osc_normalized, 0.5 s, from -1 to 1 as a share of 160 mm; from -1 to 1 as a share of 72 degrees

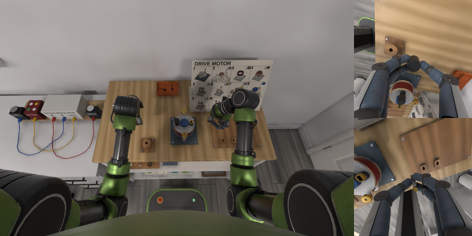R 450 -198 1016, -3 -9 -100, -23 -97 10, 0, tips 0 -10 145, 12 8 147, -12 7 146. L 480 188 1023, 0 0 -100, 98 18 0, 18, tips 0 21 145, 12 -14 147, -12 -14 146. Base. Head 0 62. Camera 97 0 1755, 47 0 -88, 0 -100 0

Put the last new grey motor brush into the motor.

[0.175, 0.483, 0.028, 0.001, 0.004, -0.008, 1.00, 0.000, 0.000, 0.000, 0.000, 0.000, 0.000, 0.000, 0.000, 0.000, 0.000, 0.002, 0.000, 0.000, 0.000, 0.000, 0.95, 0.000, 0.000, 0.000, 0.000, 0.000, 0.000, 0.000, 0.000, 0.000, 0.000, 0.000, 0.000, 0.000, 0.000]
